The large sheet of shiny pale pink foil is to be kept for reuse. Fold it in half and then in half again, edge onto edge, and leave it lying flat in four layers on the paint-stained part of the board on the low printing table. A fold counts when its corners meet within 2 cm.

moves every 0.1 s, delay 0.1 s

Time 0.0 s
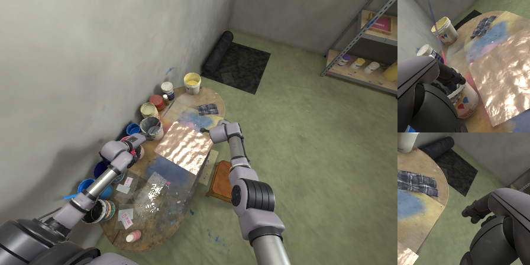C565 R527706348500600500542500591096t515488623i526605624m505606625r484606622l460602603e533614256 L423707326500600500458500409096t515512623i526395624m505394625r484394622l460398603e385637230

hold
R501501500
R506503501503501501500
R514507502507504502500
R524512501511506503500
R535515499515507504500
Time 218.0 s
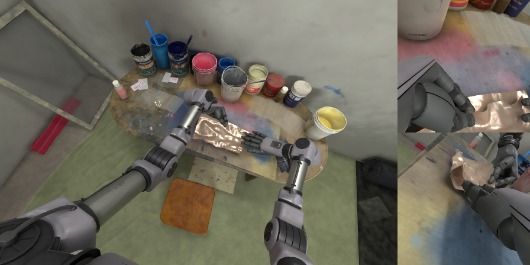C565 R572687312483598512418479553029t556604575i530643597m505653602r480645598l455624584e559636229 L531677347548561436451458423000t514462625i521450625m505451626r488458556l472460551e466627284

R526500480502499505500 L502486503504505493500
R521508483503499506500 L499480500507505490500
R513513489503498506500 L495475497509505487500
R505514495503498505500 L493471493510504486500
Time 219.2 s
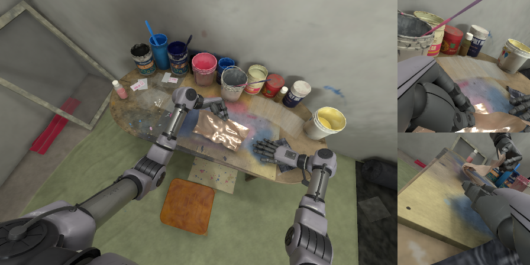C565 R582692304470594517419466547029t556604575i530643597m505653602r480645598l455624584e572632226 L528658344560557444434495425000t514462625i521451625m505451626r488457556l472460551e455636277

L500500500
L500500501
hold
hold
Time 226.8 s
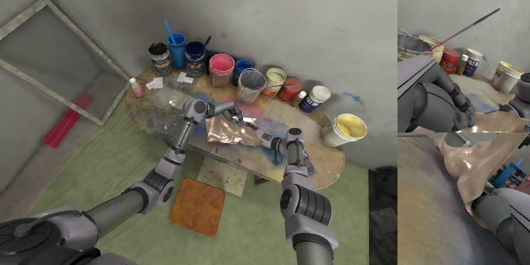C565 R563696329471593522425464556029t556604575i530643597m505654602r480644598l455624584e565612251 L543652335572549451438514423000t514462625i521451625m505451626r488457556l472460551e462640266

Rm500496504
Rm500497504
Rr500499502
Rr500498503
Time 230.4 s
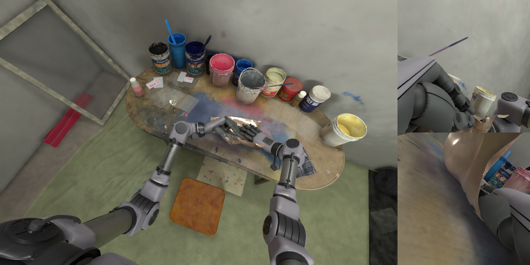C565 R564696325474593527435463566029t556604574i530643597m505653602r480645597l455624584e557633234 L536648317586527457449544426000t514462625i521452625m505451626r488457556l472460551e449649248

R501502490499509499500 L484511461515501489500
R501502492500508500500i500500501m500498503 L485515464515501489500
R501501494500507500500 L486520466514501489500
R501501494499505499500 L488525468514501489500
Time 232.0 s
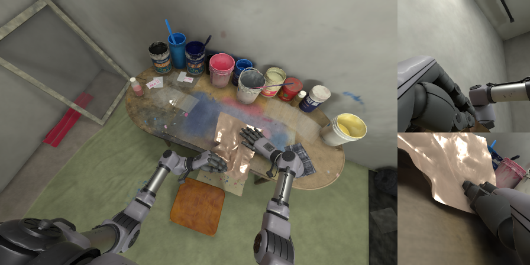C565 R565696320479593531446463575029t555604575i530643595m505654602r480645597l455624584e551642221 L524669287593515466470585457000t513462625i520452625m505451626r488457556l472460551e434652233

Rt501500500
Rt502500499i500501501
Ri500498504
Rt499501500i500498503
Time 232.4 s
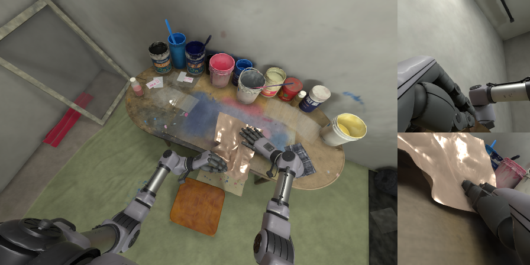C565 R565696320479593531446463575030t556604574i531645594m505654601r480645597l455624584e551642221 L524669287593515466470585457000t513462625i520452625m505451626r488457556l472460551e434652233

Rt499500500
Rm500497504
Rt496501500 L500500499
Rt494502501
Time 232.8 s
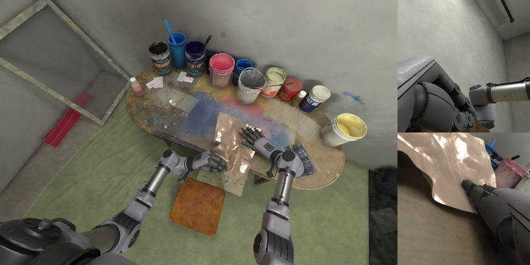C565 R565696320479593531446463575030t557604574i530644596m505654602r480645597l455624584e551642221 L524669287593515466470585457000t513462625i520452625m505451626r488457556l472460551e434652233

Rt498501501
Rt502499500
Rt501500500
Rt503499499i500499501
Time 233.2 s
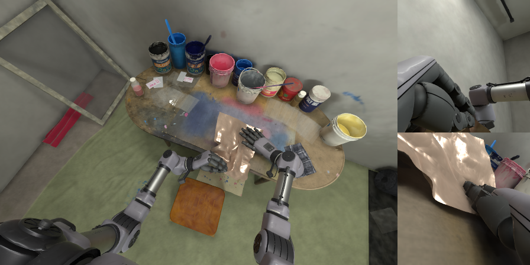C565 R565696320479593531446462575029t554604575i530643596m505654602r480645597l455624584e551642221 L524669287593515466470585456000t513462625i520452625m505451626r488457556l472460551e434652233

R500502500m500497503
R501503502t502499500 L500501499
R502504504 L500502499
R503504506 L500502499
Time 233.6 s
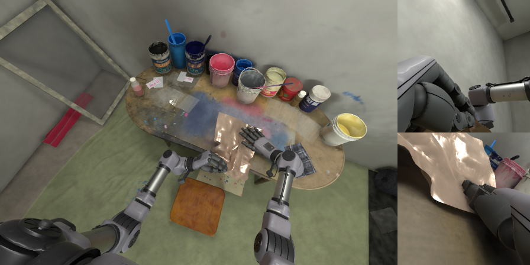C565 R565696321478593531446462575030t556603574i530644596m505654601r480645597l455624584e552642222 L524669287593515466470585456000t513462625i520452625m505451626r488457556l472460551e434652233

R504504508i500499502 L499502499
R505503508t499501500m500496504 L499503499
R505503508i500498503m500495505 L499503499
R504503508r500499501 L499503499
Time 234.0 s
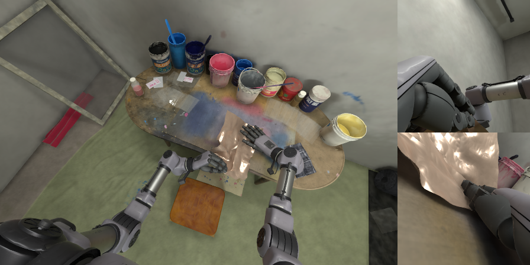C565 R567697324478592532446461575031t557603574i530644596m505654600r480645597l455624584e554639225 L524670287593515466470585456000t513462625i520452625m505451626r488457556l472460551e434652233

R503503507i500497503 L499502499
Rm500495506
R501503500m500495506r500499501
Ri500497503
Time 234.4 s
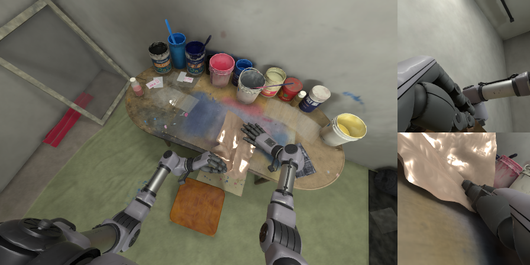C565 R568696327478592532446461575030t556604574i530644596m505654601r480645597l455624584e555637229 L524671287593515466470585457000t513462625i520452625m505451626r488457556l472460551e434652233

hold
hold
hold
hold
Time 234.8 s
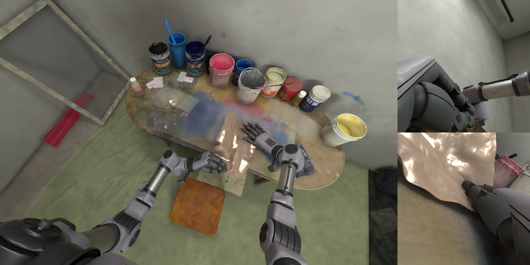C565 R568696327478592532446461575029t556604574i530644596m505654602r480645597l455624584e555637229 L524671287593515466470585457000t513462625i520452625m505451626r488457556l472460551e434652233

Ri500497503
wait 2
Ri500497504
Rt500499501
hold
Rt499500500
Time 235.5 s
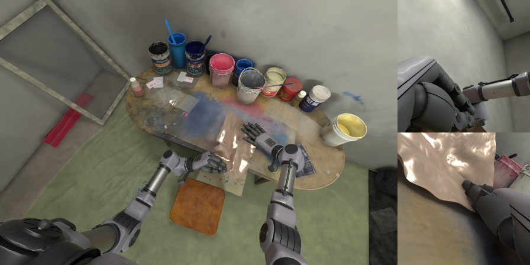C565 R568696327478592532446461575030t556604574i530644597m505654602r480644598l455624584e555637229 L524671287593515466470585457000t513462625i520452625m505451626r488457556l472460551e434652233

hold
Rt500501499
L500501499t503480492i499507497m500508495r500501501l500500501
Ri500496504 Lt502496497i501490502m500493499r500502504l500501504
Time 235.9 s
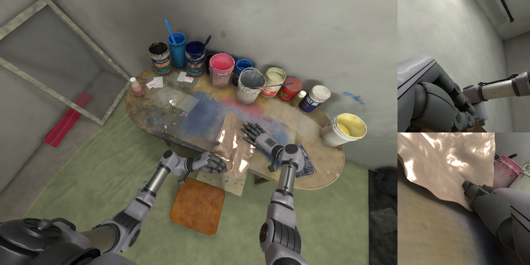C565 R568696327478592532446461575030t555604574i530644597m505654602r480644598l455624584e556637229 L524671287593515466470585457000t513462625i520452625m505451626r488457556l472460551e434652233

Lt502513499i502479501m500480500r500501507
Rt501499500 Lt502518499i502475501m500477500r500502509l501503506
Lt501520500i502480499m500480500l500502506
Rt500500501m500494506 Lt500510500m500491499
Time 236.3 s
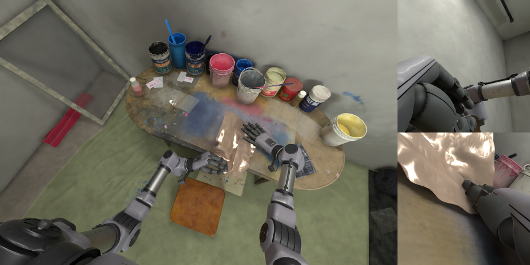C565 R568696327478592532446461575029t556604574i530643597m505654602r480644598l455624584e556637229 L524671287593515466470585457020t515471624i522436627m505435626r489459562l473461555e434652233

Li500496499m500497500
hold
hold
hold
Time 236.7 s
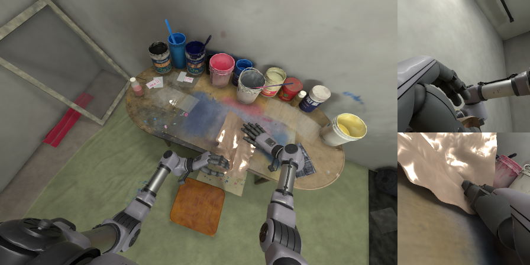C565 R568696327478592532446461575029t556604575i530643597m505653602r480644598l455624584e556637229 L524671287593515466470585457040t515481624i523426625m505426625r489460566l473463560e435652233

hold
hold
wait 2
L497500494
L493499486
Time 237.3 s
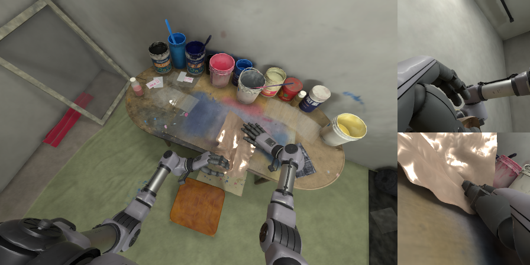C565 R568696327478592532446461575029t556604575i530643597m505653602r480644598l455624584e555637229 L524671287593515466470585457040t515481624i523426625m505426625r489460566l473463560e434652233

L484494479
Rm500495506 L473486476
R500504498 L471480482503501504500
L478478493508503509500
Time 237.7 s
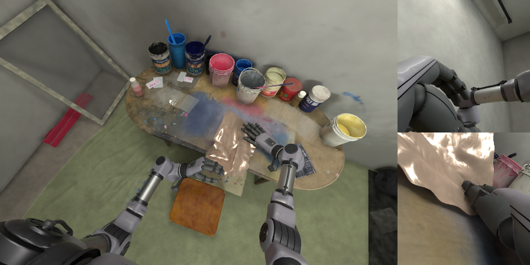C565 R568696327478592532446461575029t556604575i530643597m505653602r480644598l455624584e555637229 L516667278593516466469585457040t515481624i523426625m505426625r489460566l473463560e428652225

Rr500501500 L484477504511505512500
L484474510512506513500
L482476516513505513500
Rr500500499 L482482522513505513500
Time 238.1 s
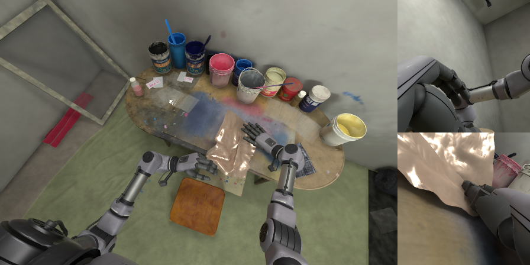C565 R568696327478592532446461575029t556604575i530643597m505653602r480645597l455624584e555637229 L508658280585538464452583473040t515481624i523426625m505426625r489460566l473463560e416650224

Rr500501498 L482489530512505513500
Rr500500499 L482497537512505513500
Rr500500501 L482503543511504512500
L481505546511504512500
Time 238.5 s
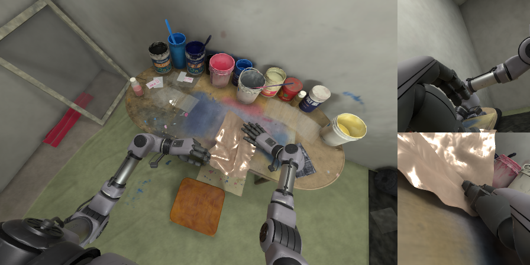C565 R568696327478592532446461575029t556604575i530643597m505653602r480645596l455624584e556637229 L500655294573560467435576492040t515481624i523426625m505426625r489460566l473463560e408648239

Rr500499501 L480506550511504512500
Rr500500499 L480506550511504512500
Rr500501499 L481506546511504512500
Rr500500499 L483505541512505513500
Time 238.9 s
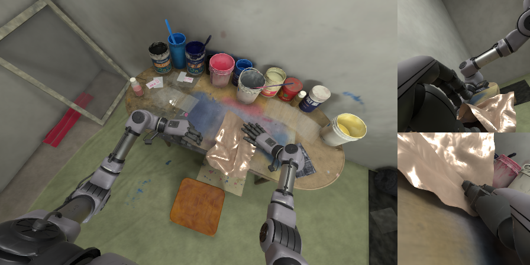C565 R568696327478592532446461575029t556604575i530643597m505653602r480645597l455624584e556637229 L491658315560576474423564508040t515481624i523426625m505426625r489460566l473463560e407643259

Rr500499501 L490506541512505513500
L499507543510504511500
Rm499495505 L506507541509503510500
L511506532508502509500
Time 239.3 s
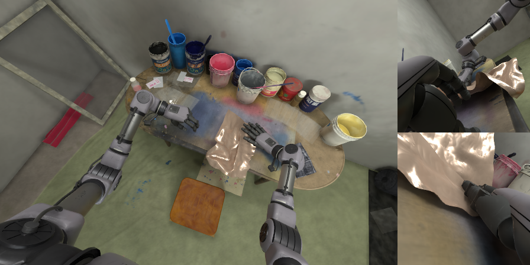C565 R568696327478592532447461575029t556604575i530643597m505653602r480645597l455624584e555637229 L487661334545588483415548522040t515481624i523426625m505426625r489460566l473463560e416639274

Ri500497504 L510504519506502507500
L505502507
hold
hold
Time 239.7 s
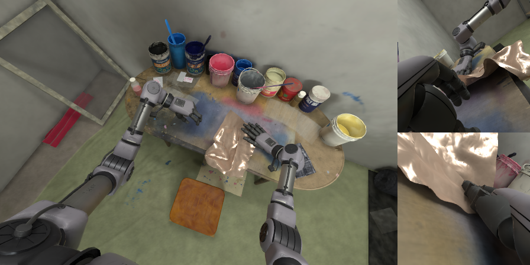C565 R568696327478592532446462575030t556604575i530644597m505653602r480645597l455624584e555637229 L490663341538592488412540527040t515481624i523426625m505426625r489460566l473463560e427637281

hold
hold
hold
L499501499
hold
